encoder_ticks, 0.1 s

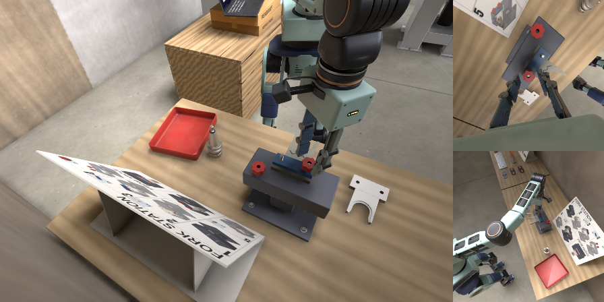R joints 32 78 84 55 103 -92 -96, 684 -63 196, 0 -1 -100, -89 -46 0, 46. Torso joints 428. Camera 1001 -170 579, -63 -13 -76, -13 99 -7
2416,2934,3001,2669,3221,1002,961,46,428

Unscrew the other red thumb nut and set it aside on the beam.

2418,2945,2994,2675,3216,1016,964,46,428
